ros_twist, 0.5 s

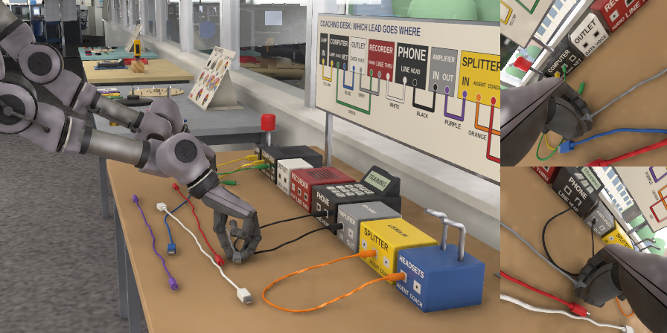R 584 -260 816, -3 -17 -98, 99 -15 0, 10, tips 14 35 124, 22 60 125, 5 60 126, -11 40 59, -27 38 54. L 623 234 816, -3 17 -98, -99 -17 0, 10, tips 15 -36 124, 22 -60 126, 5 -61 125, -11 -40 59, -27 -38 54. Base. Camera 276 -1351 1291, 28 92 -26, 96 -29 0

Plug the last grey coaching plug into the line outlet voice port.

right_twist: {linear: {x: -0.003, y: 0.011, z: 0.085}, angular: {x: 0.01, y: 0.01, z: 0.09}}
right_gripper: {position: 0.000}
right_thumb: {thumb_x: 0.000, thumb_y: 0.000, thumb_z: 0.000}
right_index: {index_x: 0.000, index_y: 0.000, index_z: 0.000}
right_middle: {middle_x: 0.000, middle_y: 0.000, middle_z: 0.000}
right_ring: {ring_x: 0.000, ring_y: 0.002, ring_z: -0.003}
right_little: {little_x: 0.000, little_y: 0.003, little_z: -0.006}
left_twist: {linear: {x: -0.003, y: -0.010, z: 0.089}, angular: {x: -0.02, y: 0.04, z: -0.13}}
left_gripper: {position: 0.000}
left_thumb: {thumb_x: 0.000, thumb_y: 0.000, thumb_z: 0.000}
left_index: {index_x: 0.000, index_y: 0.000, index_z: 0.000}
left_middle: {middle_x: 0.000, middle_y: 0.000, middle_z: 0.000}
left_ring: {ring_x: 0.000, ring_y: -0.003, ring_z: -0.006}
left_little: {little_x: 0.000, little_y: -0.004, little_z: -0.007}
cmd_vel: {linear: {x: 0.000, y: 0.000}, angular: {z: 0.000}}
